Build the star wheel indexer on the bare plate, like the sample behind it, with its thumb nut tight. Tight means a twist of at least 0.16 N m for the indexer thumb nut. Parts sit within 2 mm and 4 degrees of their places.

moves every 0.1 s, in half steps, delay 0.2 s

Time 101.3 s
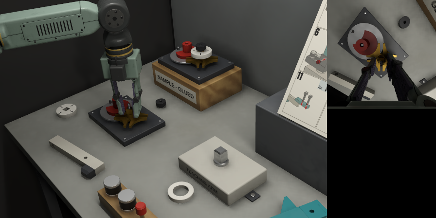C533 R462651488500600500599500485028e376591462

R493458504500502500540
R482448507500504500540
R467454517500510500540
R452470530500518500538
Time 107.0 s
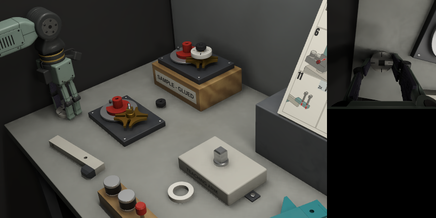C533 R415662511500600500578500437054e350603449

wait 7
R500488500
R502472499
R509452495500498500500
R518442490500494500500
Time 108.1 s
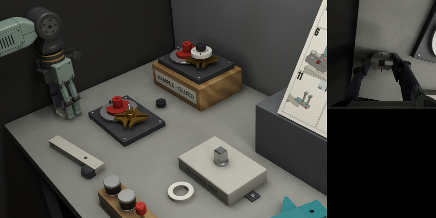C533 R415661511500600500578500437054e350603448

R532440486500490500500
R543446479500488500500
R550458476500486500500
R555464472500484500500
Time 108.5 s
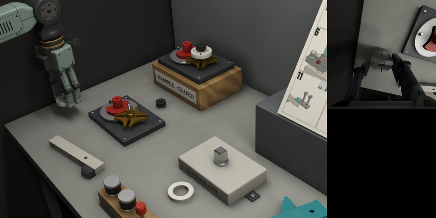C533 R419650509500600500580500440054e352597449

R558474469499480498500
R559482471499480498500
R563486470499478498500
R563488472500478500500
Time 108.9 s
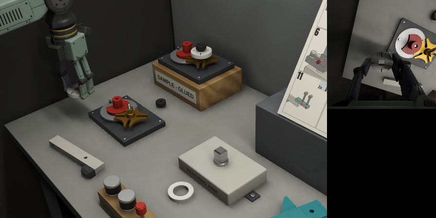C533 R430643504500600500587500450054e356592452

R565488471500476500500
R563490472500478500500
R565492471500478500500
R566496470499478498500e541498520
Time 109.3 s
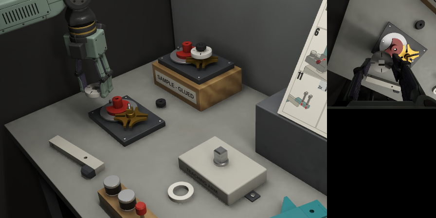C533 R443640497500600500594500465054e364588455

R565504468499480498500
R556512470500484500500
R539518478500488500500
R522522486
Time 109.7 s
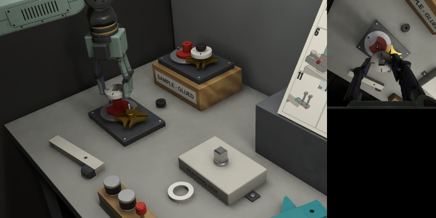C533 R456639491500600500598500480054e372587459

R509516495
hold
hold
hold
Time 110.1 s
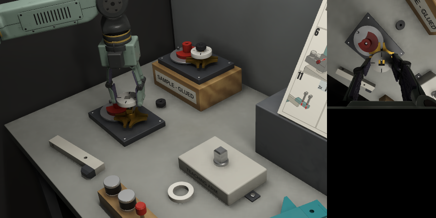C533 R462643488500600500599500485054e376588461

R500502500
R500504500500498500500
R500506500
R499508498
R499512498
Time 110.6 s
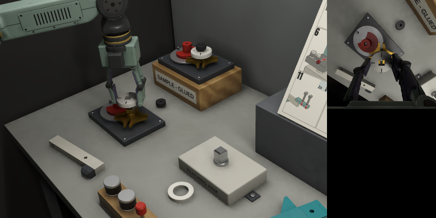C533 R462643488500600500599500485054e376588461

R500512500
R501510502
R501508502
R500506500
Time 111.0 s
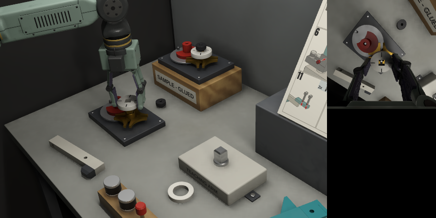C533 R462645488500600500599500486054e376589461

hold
hold
hold
hold
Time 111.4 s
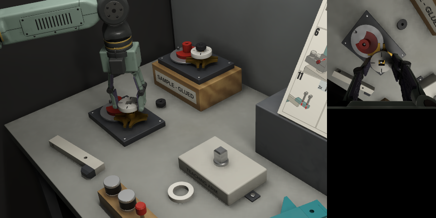C533 R462647488500600500599500486054e376590461

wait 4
R498502501
hold
hold
hold
R500502500
R500504500
R500506500
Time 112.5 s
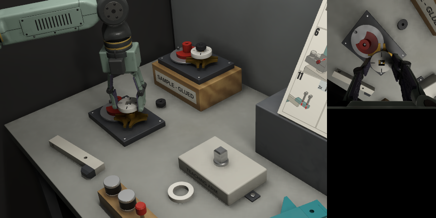C533 R462647488500600500599500486054e376590461

R500506500
R500506500
R500506500
R500506500
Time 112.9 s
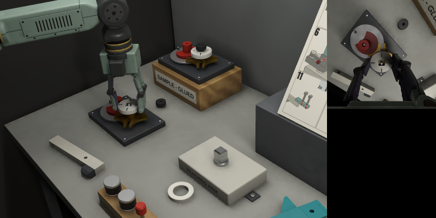C533 R462648488500600500599500486054e376590461

R500506500
R500506500
R500506500
R500506500
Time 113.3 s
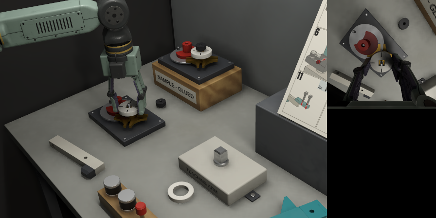C533 R462650488500600500599500486054e376591461

R500506500
R500506500
R500506500
R500506500
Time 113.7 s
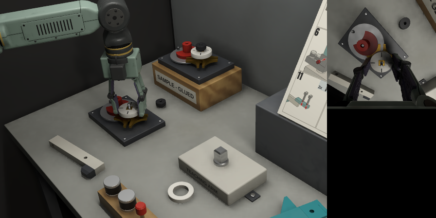C533 R462651488500600500599500486054e376591462

hold
hold
hold
R500500500
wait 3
R500500500500500500514
R500500500500500500513
hold
hold
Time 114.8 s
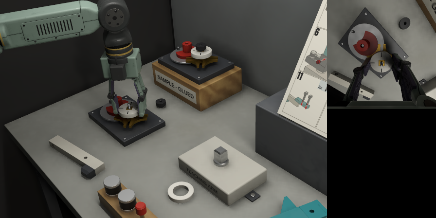C533 R462651488500600500599500486054e376591462

hold
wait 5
R500498500
hold
hold
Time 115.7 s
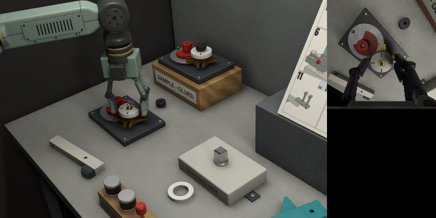C533 R462651488500600500599500486067e376591462

hold
R500492500
R501482502
R505466506500498500500
R510458512500496500477
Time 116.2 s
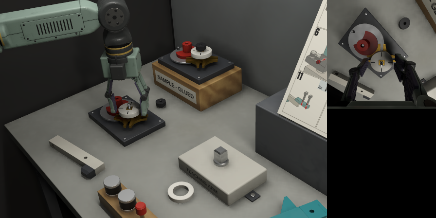C533 R462650488500600500599500486067e376591461

R522464523500490500500
R534480537500484500500
R540496544500482500500
R542506546500482500500
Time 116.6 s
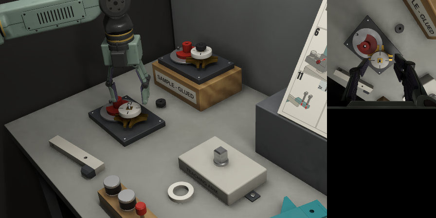C533 R464643491500600500599500489063e379587462

R538512541501482502500
R535518541503482500500
R534526540502482499500
R531532537502484499500
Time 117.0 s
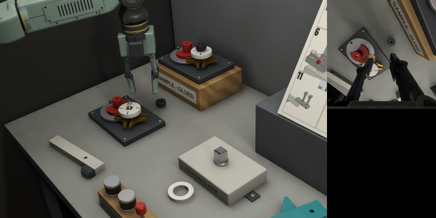C533 R473643500500600499600500502044e390587465

R525540529502488499500
R518546521502490499500
R507544515
R504532507500496500500
